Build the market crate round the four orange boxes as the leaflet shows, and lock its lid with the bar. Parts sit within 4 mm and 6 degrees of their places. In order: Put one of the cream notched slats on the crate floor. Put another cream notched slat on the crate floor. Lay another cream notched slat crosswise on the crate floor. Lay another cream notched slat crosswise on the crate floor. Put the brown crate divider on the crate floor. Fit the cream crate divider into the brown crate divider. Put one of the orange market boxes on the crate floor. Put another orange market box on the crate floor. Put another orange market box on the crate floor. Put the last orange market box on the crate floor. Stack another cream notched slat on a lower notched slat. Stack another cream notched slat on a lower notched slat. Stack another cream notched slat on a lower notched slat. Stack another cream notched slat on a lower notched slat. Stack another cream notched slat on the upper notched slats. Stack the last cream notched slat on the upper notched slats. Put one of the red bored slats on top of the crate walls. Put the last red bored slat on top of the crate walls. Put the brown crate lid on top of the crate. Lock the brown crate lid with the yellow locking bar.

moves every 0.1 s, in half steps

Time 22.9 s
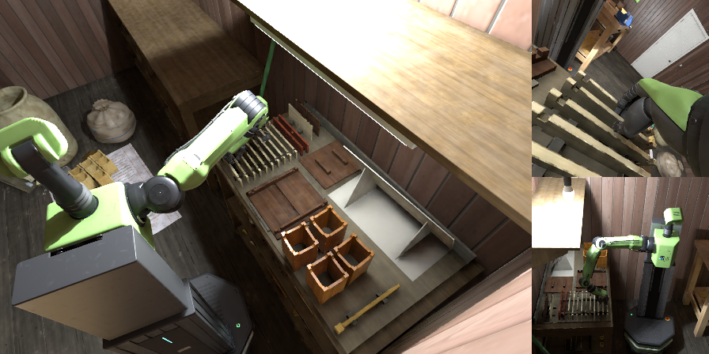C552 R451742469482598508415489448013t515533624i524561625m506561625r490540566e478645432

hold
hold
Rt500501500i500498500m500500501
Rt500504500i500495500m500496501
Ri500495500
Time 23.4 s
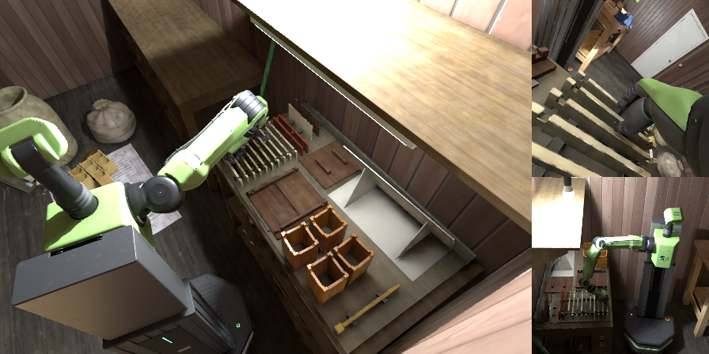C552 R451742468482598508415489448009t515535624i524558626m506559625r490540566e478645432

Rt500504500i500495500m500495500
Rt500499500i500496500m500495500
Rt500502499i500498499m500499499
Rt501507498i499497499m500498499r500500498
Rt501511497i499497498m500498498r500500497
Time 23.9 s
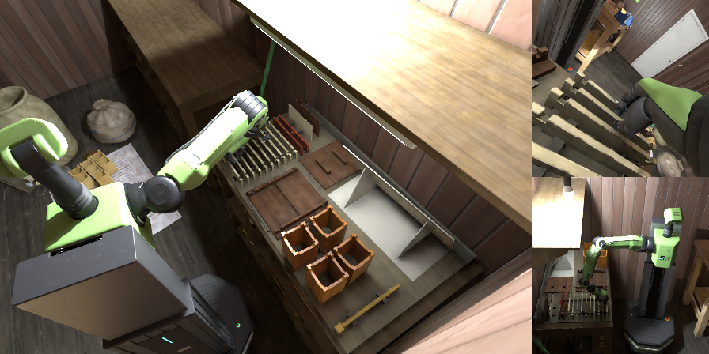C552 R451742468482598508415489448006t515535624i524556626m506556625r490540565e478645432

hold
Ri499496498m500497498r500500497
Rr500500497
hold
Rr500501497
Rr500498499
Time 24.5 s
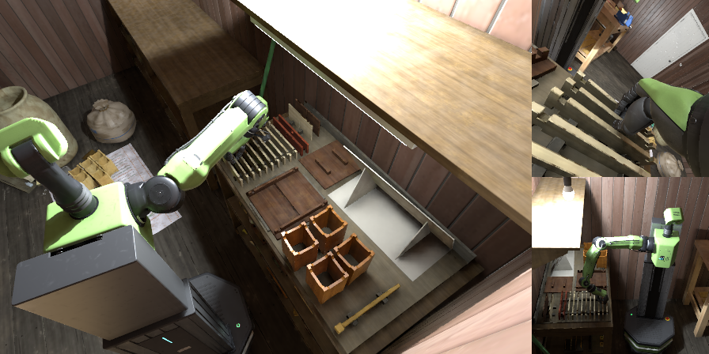C552 R451742468482598508415489448005t515536624i524556625m507557625r490541560e478645432

Rm500498500r500498499
hold
Rr500499499
Ri499495499m500497499
hold
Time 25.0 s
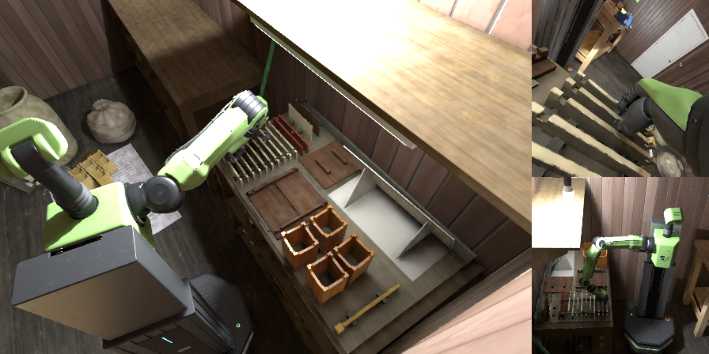C552 R451742468482598508415489448005t515537624i524557626m507557625r490538559e478645432

Rm500498499
hold
Ri499496499
hold
hold
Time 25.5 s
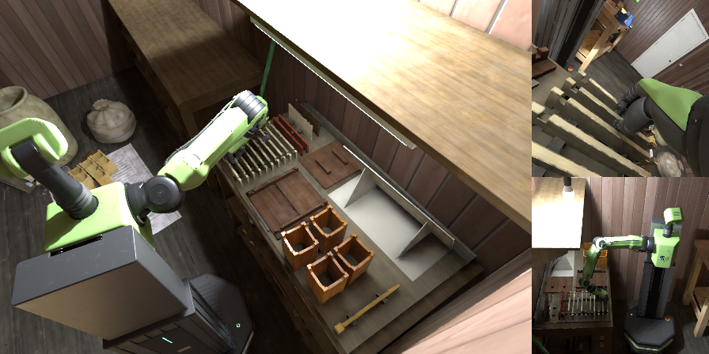C552 R451742468483598508415489448005t515537624i524557626m507557625r490538559e478645432

R501484502496500505500
R501464502493500507500i499495498
R502446503490500510500
R498434501488500511500
R476432495491496514500
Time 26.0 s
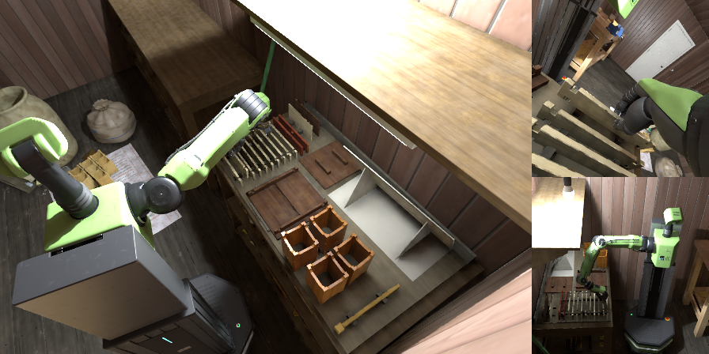C552 R450731469475597501416479450005t515537624i523557626m507558625r490538559e479643430

R452442485493496515500
R437476471494496509500
R437510461494500502500
R450528462494502499500
R468530469496504498500
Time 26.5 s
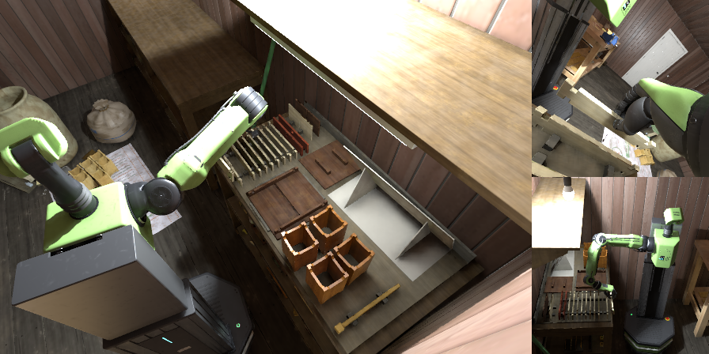C552 R436729461471596496418473450005t515537624i523557626m507558625r490538559e479640429

R483520480
R494508492
hold
hold
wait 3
R500496500
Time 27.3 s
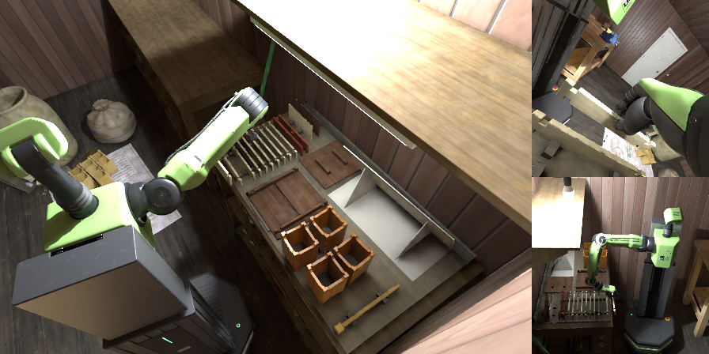C552 R435731459471596496417473451005t515537624i523557626m507558625r490538559e479640429

R500486500e502488499
R500474500e502474499
R499460498e502462499
R500448497e502456499
R500442497e502450499
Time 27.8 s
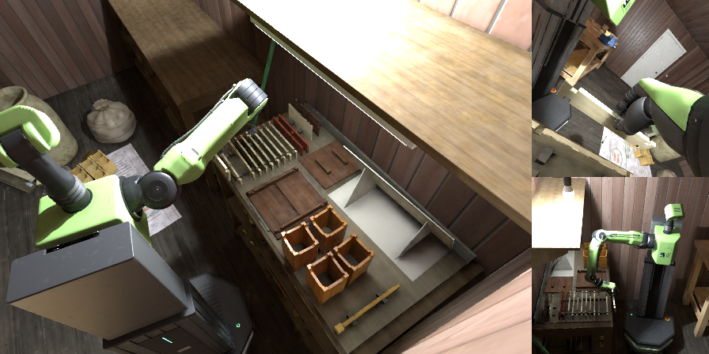C552 R435722460470595495418472451005t515537624i523557626m507558625r490538559e480633429

R500444497e502452499
R500448497e500452500
R500448497e500452500
R500452497e500454500
R500452497e500454500
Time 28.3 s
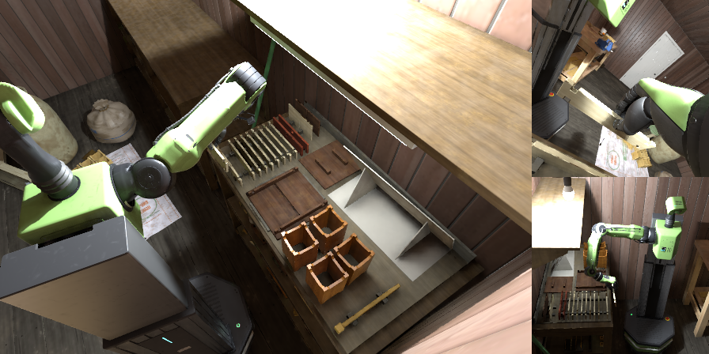C552 R435709460470595495418472451005t515537624i523557626m507558625r490538559e480620429

R500450497e500454500
R500450497e502454499
R500450497e500454500
R500456497e500456500
R500466497e500460500
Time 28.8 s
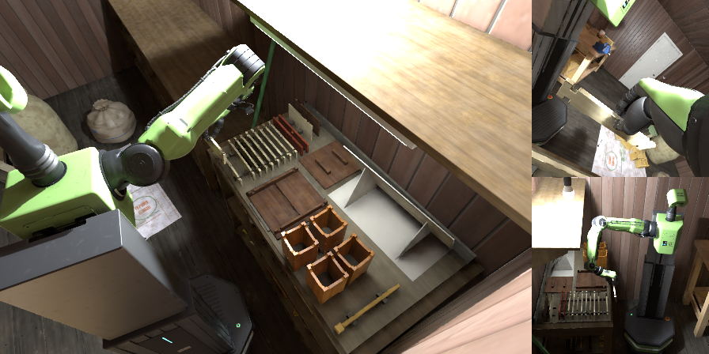C552 R435697459471595495418472451005t515537624i523557626m507558625r490538559e480608429

R500480497
R500492500
hold
hold
hold
hold
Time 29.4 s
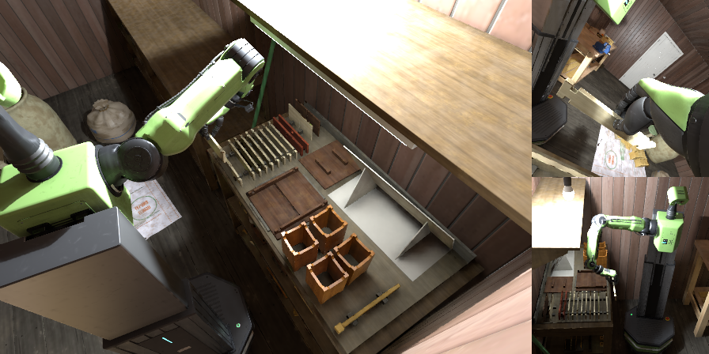C552 R435696459471596496417473451005t515537624i523557626m507558625r490538559e480604429

B496500498
B486500492
B470500484
B456501479
B445501475
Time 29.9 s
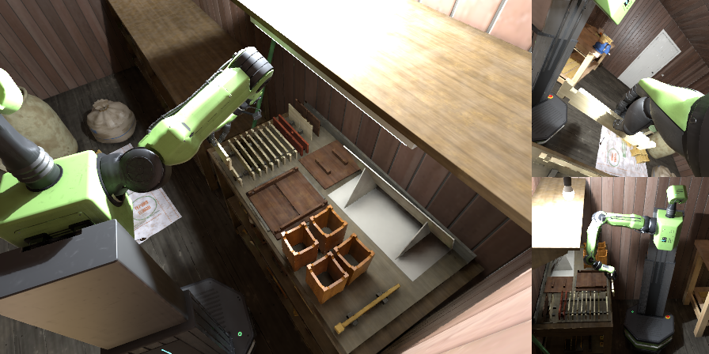C552 R445696448471596497415473455005t515537624i523557626m507558625r490538559e487604414

B440501471
B440501470
B445501471
R498502504 B454500476
B467500483
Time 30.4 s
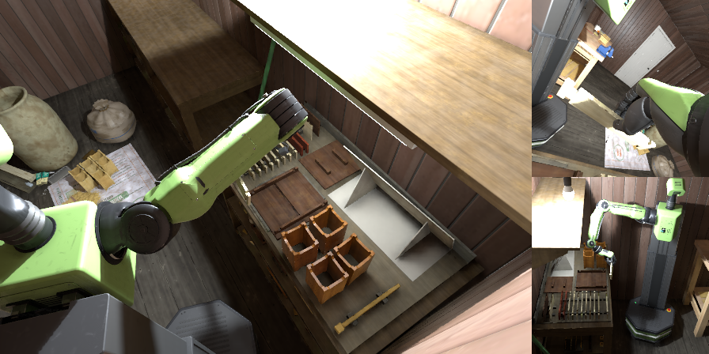C552 R465695412471596501411473464005t515537624i523557626m507558625r490538559e503604376

B483499491
hold
hold
hold
hold
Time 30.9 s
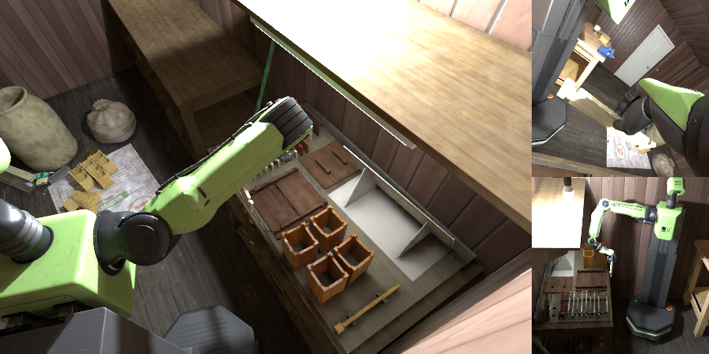C552 R466696408471596501410473465005t515537624i523557626m507558625r490538559e505604370

hold
hold
hold
R498500504
hold
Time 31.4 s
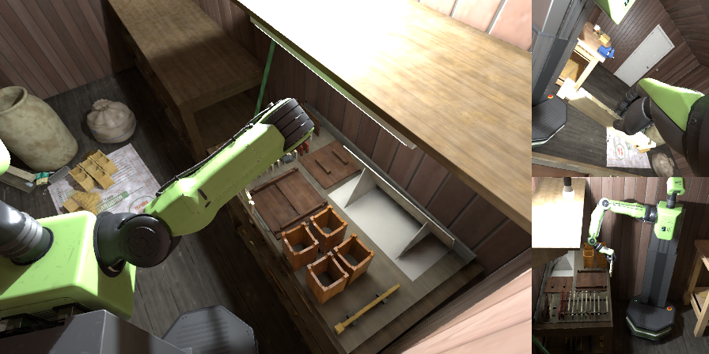C552 R467696408471596501410473466005t515537624i523557626m507558625r490538559e505604370

hold
R504504502502508499500 B500500500
R509512509502518499500
R515518514500528497500
R517520517500534497500
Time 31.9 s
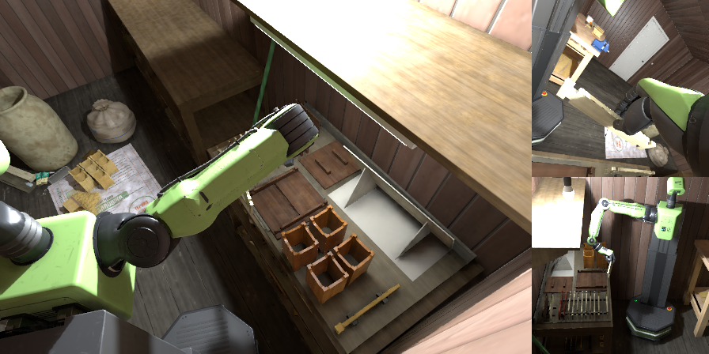C552 R469698409472596505407474476005t515537624i523557626m507558625r490538559e508607367

R519524519502536499500
R519524519502538499500
R520526520502538499500
R521526522502538499500
R521526522502538499500
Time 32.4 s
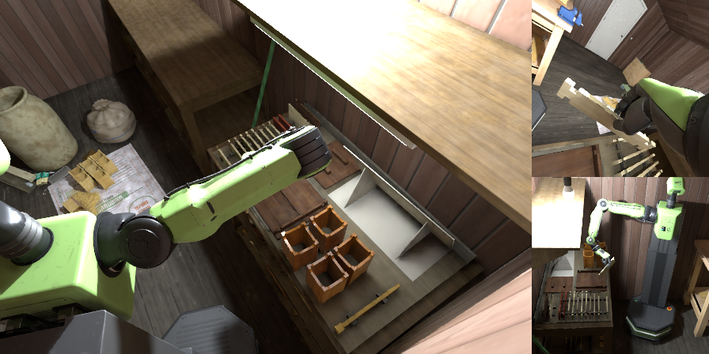C552 R474704414476596514403475508005t515537624i523557626m507558625r490538559e514614358

R521526522502540499500
R521524522503540498500
R520524520503538498500
R520524520503538500500
R520524520503538500500
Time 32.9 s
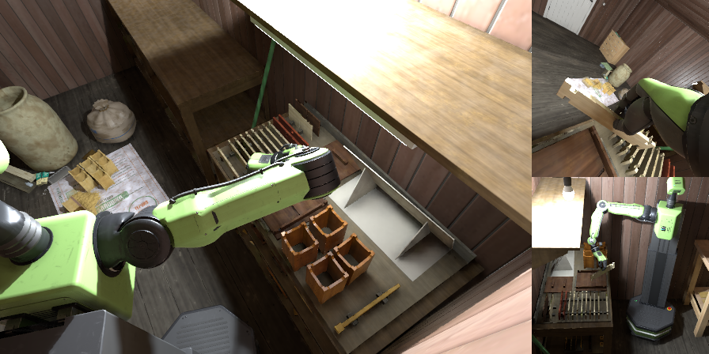C552 R480711420484596523412476540005t515537624i523557626m507558625r490538559e519621350

R522522521503538500500
R523520518503538498500
R522520516504540499500
R521518515504540499500
R522518514504538499500
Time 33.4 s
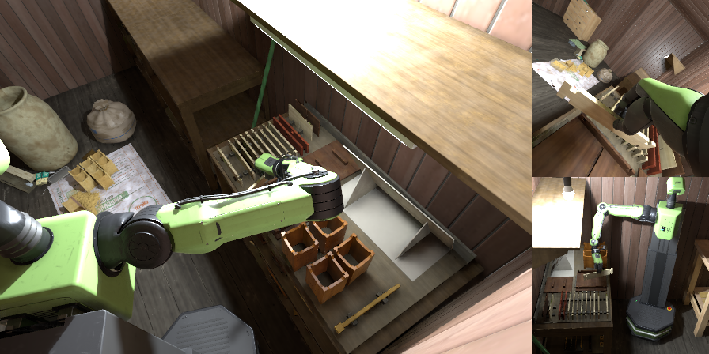C552 R486716425493595529431474567005t515537624i523557626m507558625r490538559e521630342

R522516514504538499500
R524516512504538499500
R523514511504538499500
R524512510504538499500
R523510508503538500500
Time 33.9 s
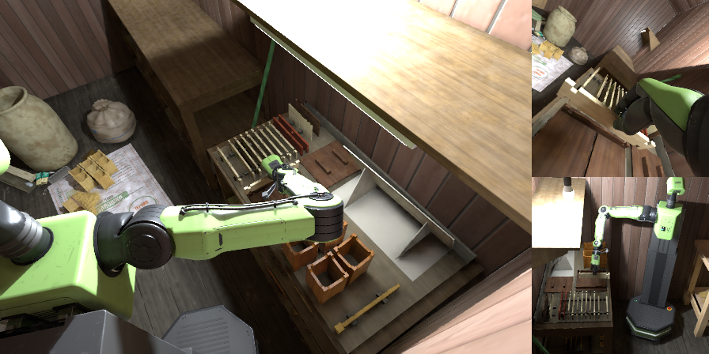C552 R493720428504594533457472586005t515537624i523557626m507558625r490538559e521639335

R525508507504538502500
R525508507506540501500
R524508505504540499500
R525506504504538499500
R525504504503538500500
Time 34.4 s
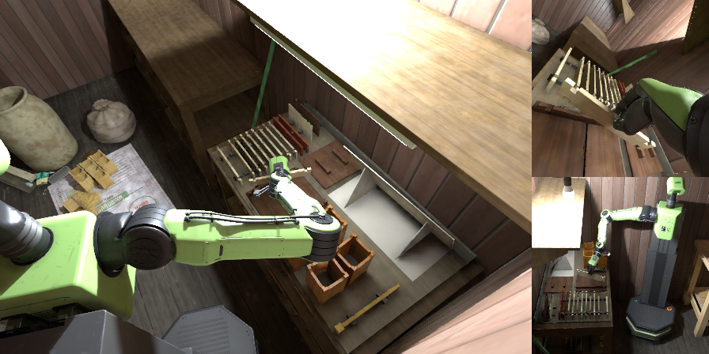C552 R500722429515593533489469594005t515537624i523557626m507558625r490538559e519651330

R525504504503538500500
R525504504503538500500
R525504504501538502500
R528502504501540502500
R528502504500540503500
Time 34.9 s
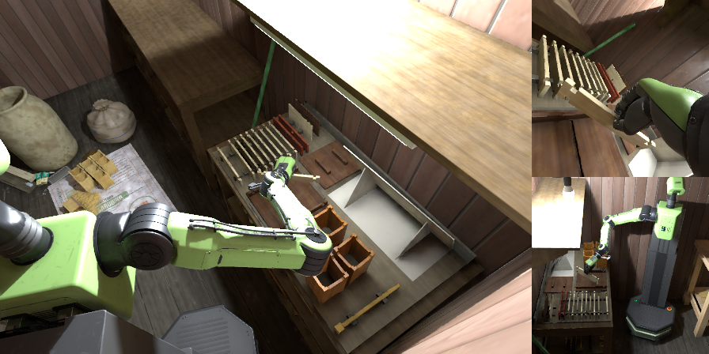C552 R507723430524593527522467592005t515537624i523557626m507558625r490538559e514663327

R528502504500538503500
R528500504497538502500
R528500504497538502500
R528500504495538504500
R530500503495538504500
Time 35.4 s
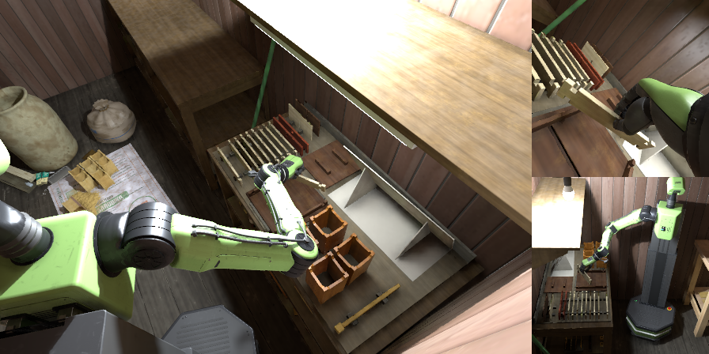C552 R515724430529594516553470579005t515537624i523557626m507558625r490538559e507675332

R528500502494538505500
R528504502492538506500
R528506502490536507500
R527510500490534507500
R526514498490530507500
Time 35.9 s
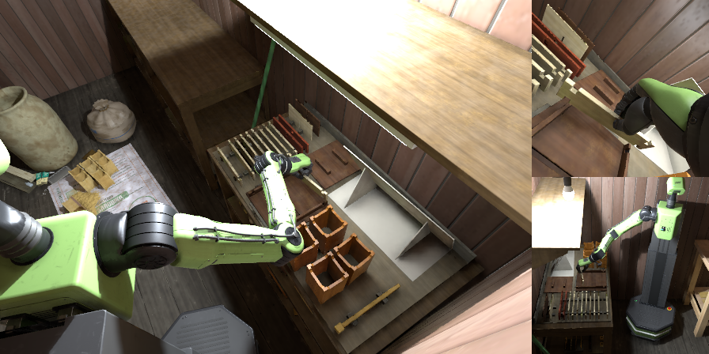C552 R522726430526597500578479559005t515537624i523557626m507558625r490538559e499681341

R520520498493524507500
R516520498495518506500
R509514499
R504504499498504501500
hold
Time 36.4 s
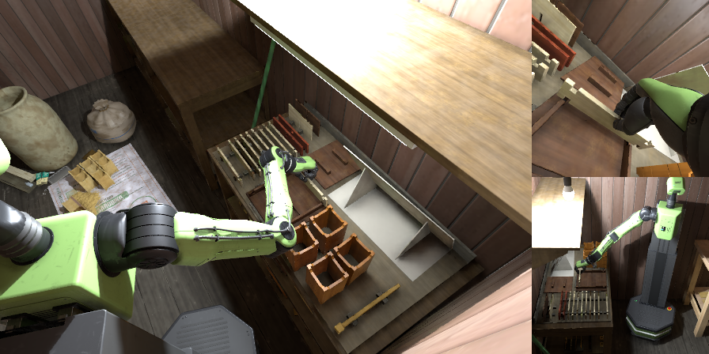C552 R525731430521598492586486549005t515537624i523557626m507558625r490538559e495683347

hold
hold
hold
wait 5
R501500504
R503500510498500501500
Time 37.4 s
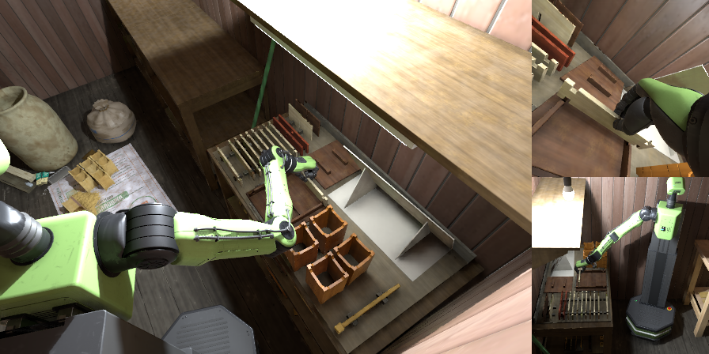C552 R525730430520598492586486549005t515537624i523557626m507558625r490538559e495683347

R503500510
R500500507
R500504503
R500508500500502503500
R500512500
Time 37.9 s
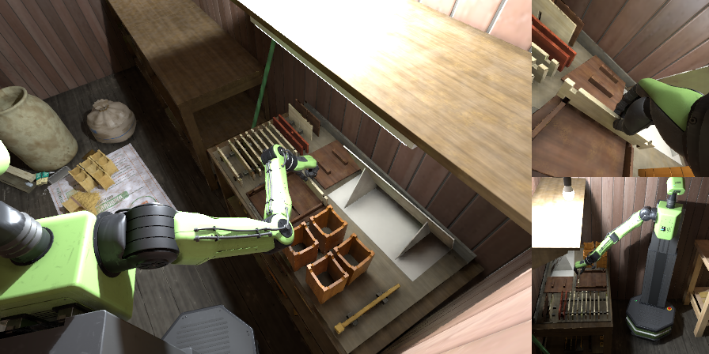C552 R525732432519598491587488548005t515537624i523557626m507558625r490538559e494683349

R500514500
R501516502498500501500
R502516499498500501500
R500514500
R500516500500500503500
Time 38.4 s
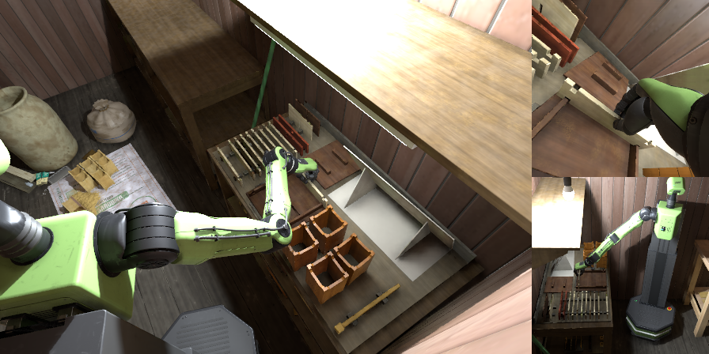C552 R526736432517598490587490548005t515537624i523557626m507558625r490538559e493684350

R500518500
R498516501
R500510500498500501500
hold
R500500500
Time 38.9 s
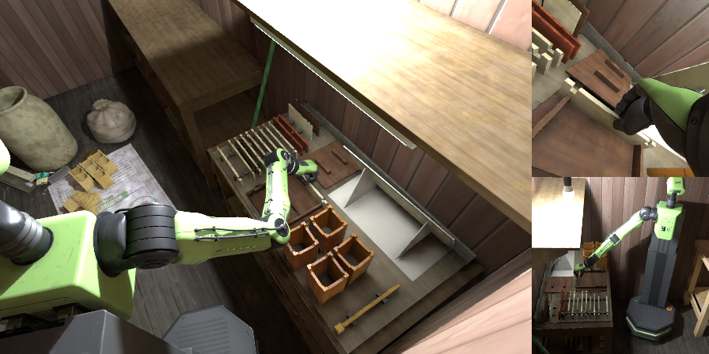C552 R526739432516598489587492549005t515537624i523557626m507558625r490538559e491685351

hold
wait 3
R500498500t501504499i500498499m500499499
Rt500499500i500499500m500499500
R500496500t500498500i500501500m500501500
R498492501t500497500i500503500m500503500
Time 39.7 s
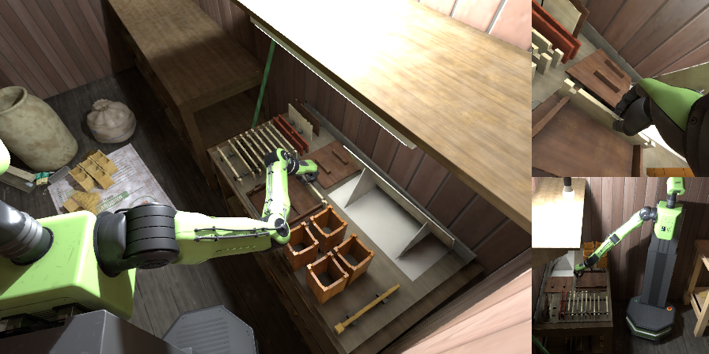C552 R526738432516598489587491548008t515535624i524557626m507558626r490538559e491685351

R498480501500500497500t500498500i500504500m500504500
R499468498499500496500
R509466491502508496500i500502500r500501503
R518470484506518495500t500499500r500501505
R528478480509524496500m499500500r500502506
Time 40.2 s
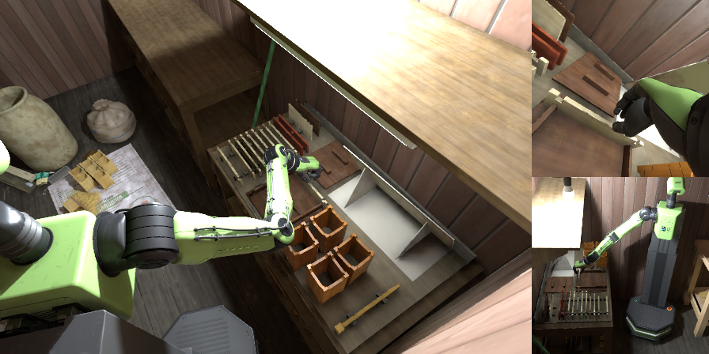C552 R528731430518598491590487541014t515533624i524561626m507562626r490539562e494683349

R529484479510528497500
R529490479510528497500
R528492480510526497500r500500501
R521494482508520497500
R517494485506516498500
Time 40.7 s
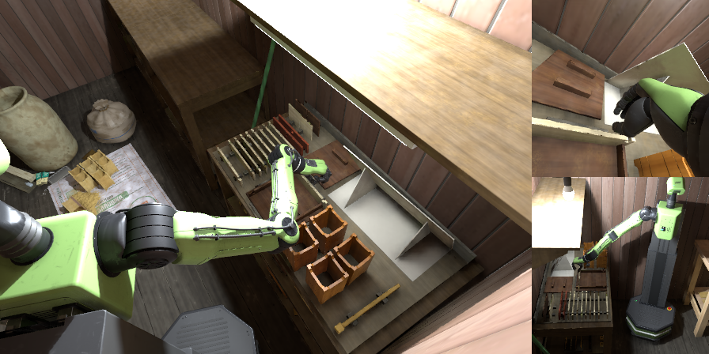C552 R535729425519598495597482519014t515533624i524561626m506562626r490540565e497680348

hold
R503498498
R500500500500500500500
hold
B500500501
B501500508
B502500522
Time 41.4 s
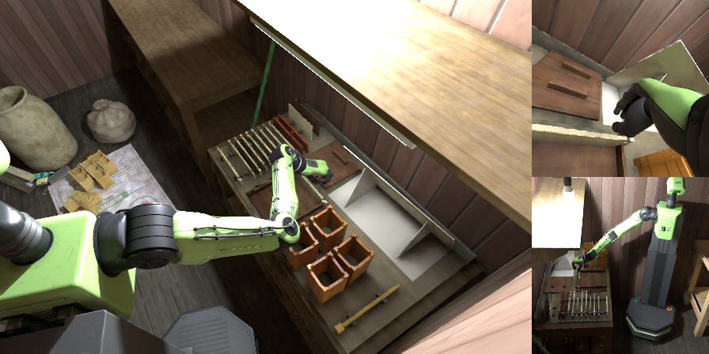C552 R535729426519598496597482517014t515533624i524561626m506562626r490540565e497680349

R497498502 B503500538
B504500553
B506500564
B507500572
R498500501 B507500575
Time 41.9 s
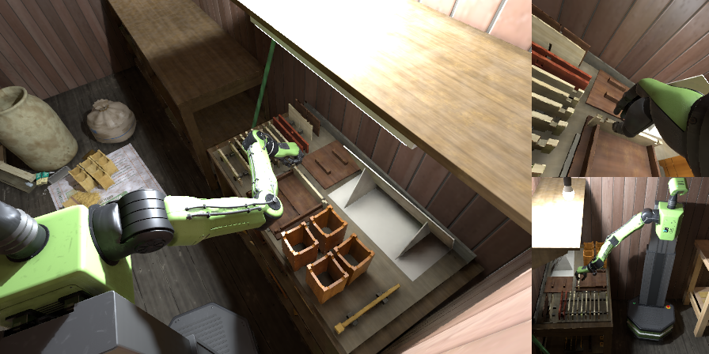C552 R507729451519598499592482535014t515533624i524561626m506562626r490540565e485680369

B507500575
R497498500 B507500572
R499498498 B506500565
B505500555
B503500541
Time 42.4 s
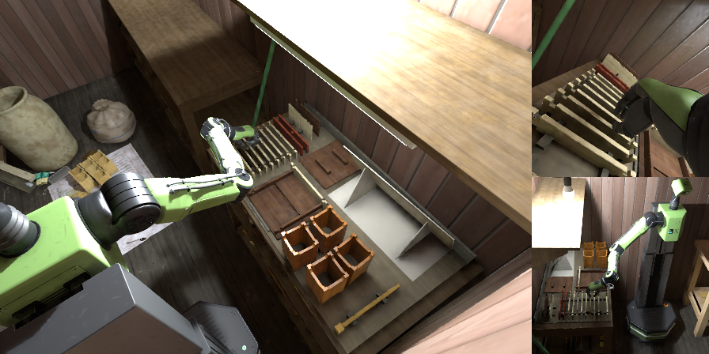C552 R465729476519598504581482557014t515533624i524561626m506562626r490540565e464680390

B502500525
R503500498
R506500498
hold
R500500500
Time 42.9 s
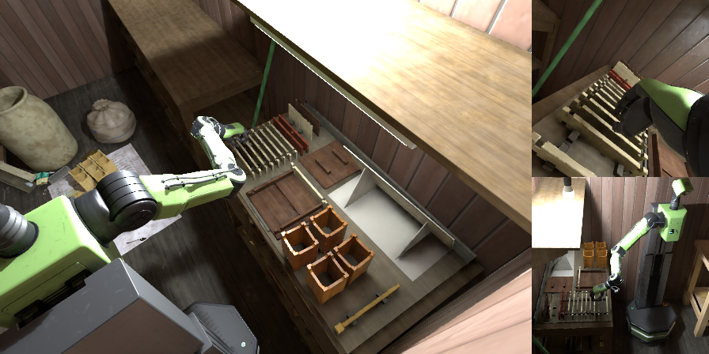C552 R458729479519598505578482560014t515533624i524561626m506562626r490540565e460680393

hold
hold
hold
hold
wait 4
R510516493504506502500
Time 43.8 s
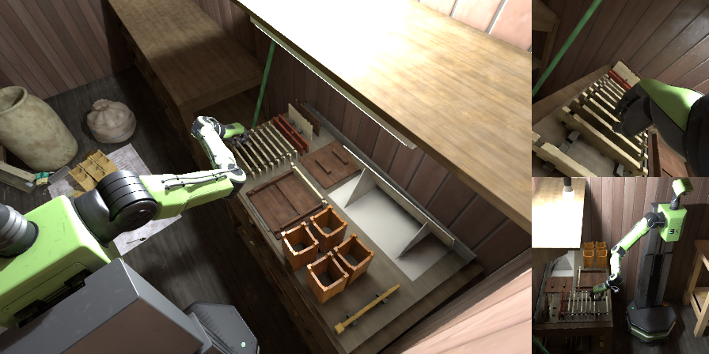C552 R458729479519598505578482560014t515533624i524561626m506562626r490540565e460680393

R519534486506514505500
R524544482509518506500
R524540485509516506500
R516538491506510505500
R506534495501504504500
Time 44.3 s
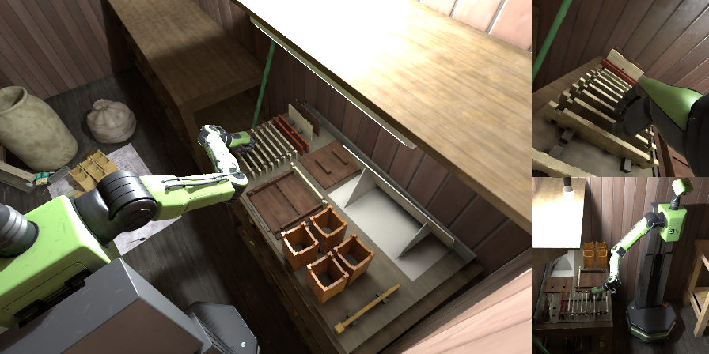C552 R463738476515598509585483549014t515533624i524561626m506562626r490540565e461682390

R500526500501500504500
R498518501500500503500
hold
R499502498m500499500
hold
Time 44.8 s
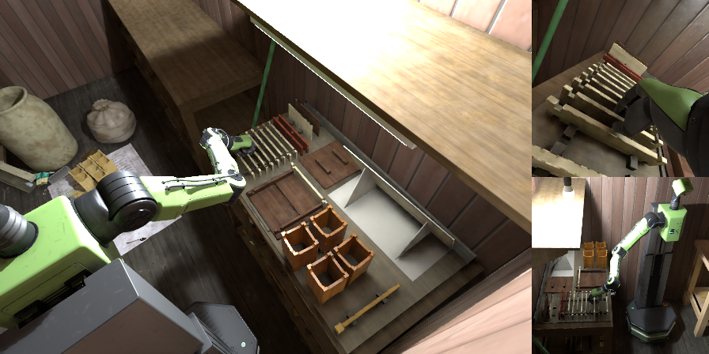C552 R463742476513599509586485549013t515534624i524561626m506562626r490540565e460683390

Rt500498501
hold
Rm501500500
hold
Rt500497500
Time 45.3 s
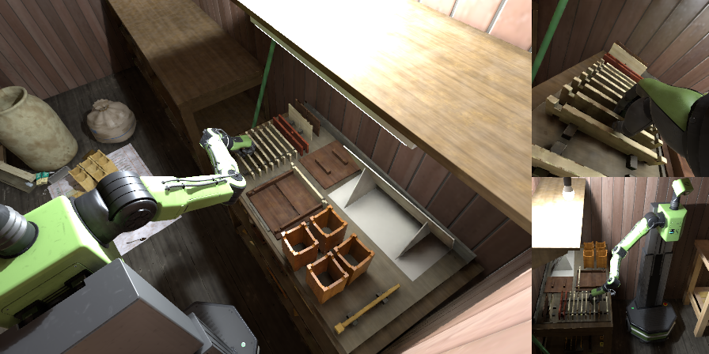C552 R463742476513599509586485549013t515533625i524561626m507561625r490540565e460683390

R500502500t500504500i500495500m500495500
Rt500505500i500494500
Ri500494500m499495500
Rt500501500i500493500m499499500
Rt500504498i499497498m499497498
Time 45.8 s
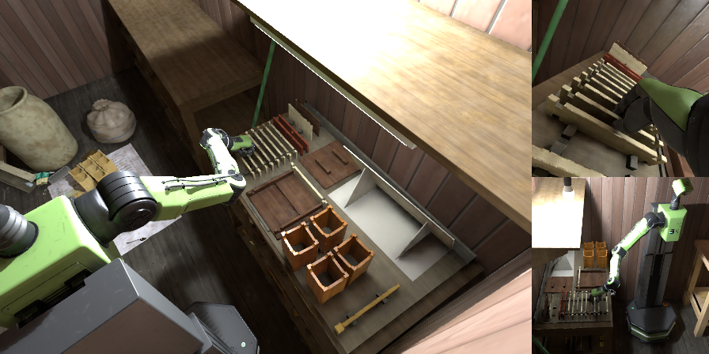C552 R463742476513599509586485549006t515535625i525556627m506557626r490540565e460683390

Rt501509497i499495498m500495498r500501498
Rt501511497i499496497r500500497
hold
Ri499495498r500500497
Rr500500497
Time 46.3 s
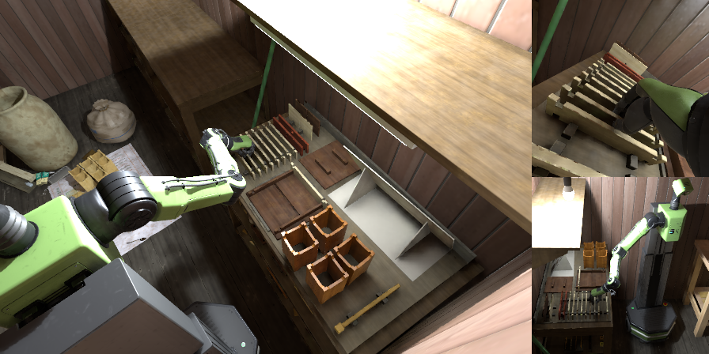C552 R463742475513599508586485549005t515537625i524556626m507557626r490540562e460683390

hold
Rr500498499
hold
Rr500498499
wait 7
R500484500500500497500
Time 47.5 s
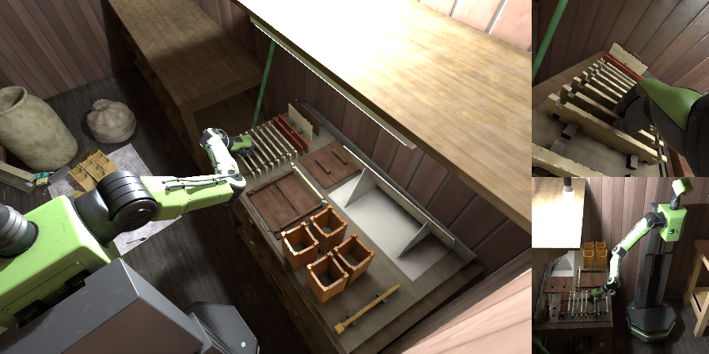C552 R463742475513599508586485549005t515537625i524556626m507557626r490538559e460683390

R498464501501500494500
R497446500501500492500
R498440494503500490500
R502442479506500488500
R505450456511500487500
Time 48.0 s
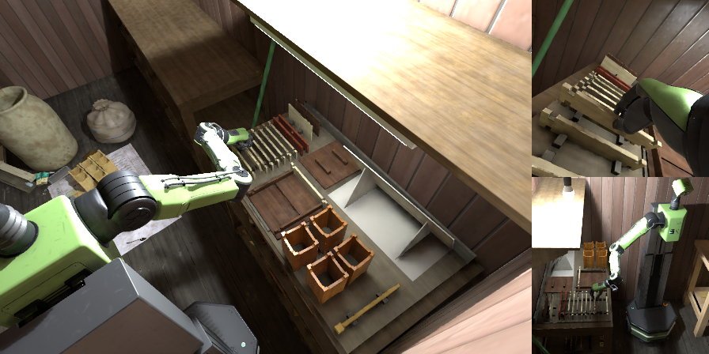C552 R463729473521597512584476548005t515537625i524556626m507557626r490538559e465679390

R509466434515496487500
R513480416515494487500
R516490409515492489500
R517494408511492492500
R519496410509492491500
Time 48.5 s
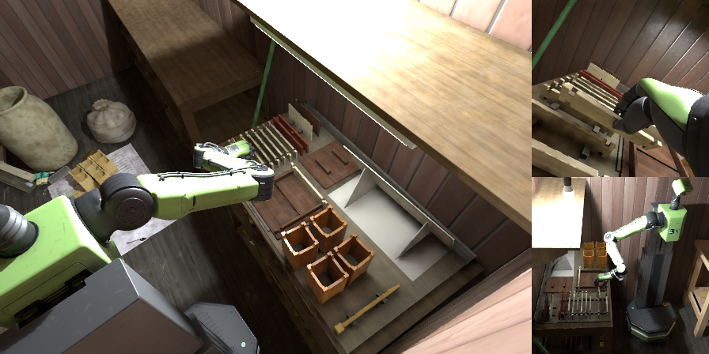C552 R468724452529592526578462549005t515537625i524556626m507557626r490538559e484666380

R519496414507492493500
R520496421505492494500
R518498430504494495500
R518498443502496496500
R513498456500498497500
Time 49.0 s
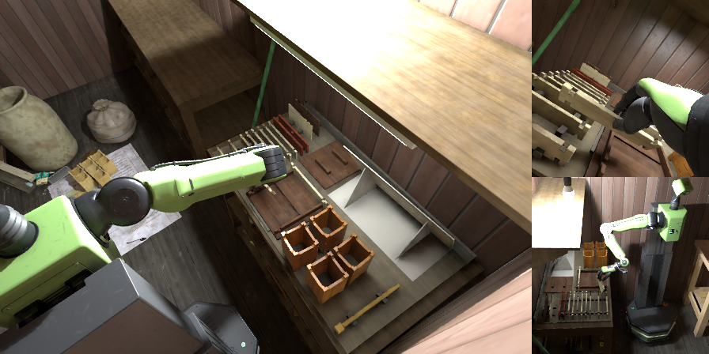C552 R473723434531589532573456552005t515537625i524556626m507557626r490538559e492648381

R507500475
R503500490499500498500
hold
hold
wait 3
R500496500
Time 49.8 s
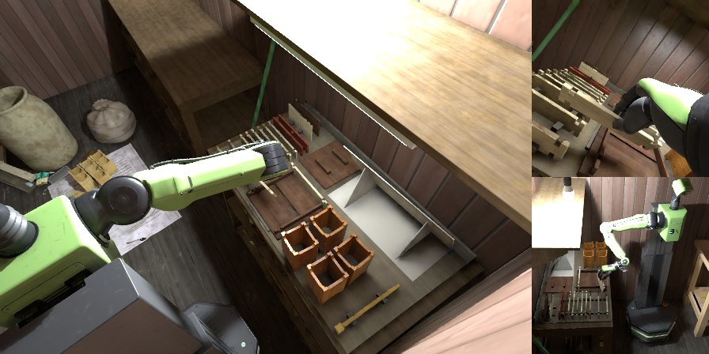C552 R473723432532589532572455553005t515537625i524556626m507557626r490538559e493645381

R500486500e500484500
R500470500e500468500
R500452500e500454503
R499442498e499448506
R499440498e499446506
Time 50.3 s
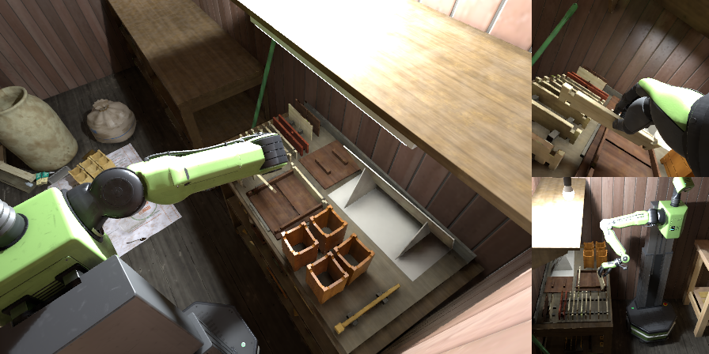C552 R473714432532589532572455553005t515537625i524556626m507557626r490538559e492637382

R500446500e500450503
R501448502e500452503
R503448500e500452503
R502450499e500452503
R502454499e500454500
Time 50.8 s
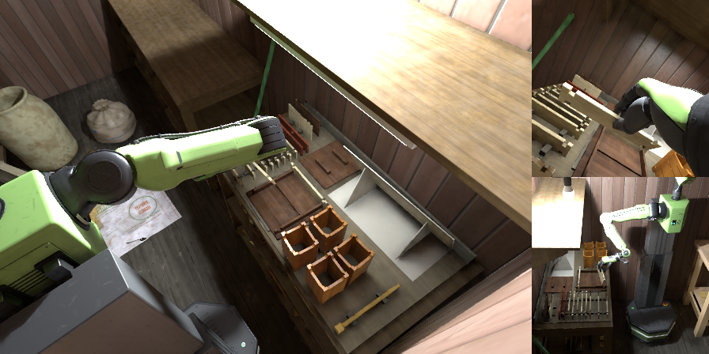C552 R473701432533589533572454552005t515537625i524556626m507557626r490538559e492624382

R500464500e501460494
R501480502e502476496
R500494500
hold
hold
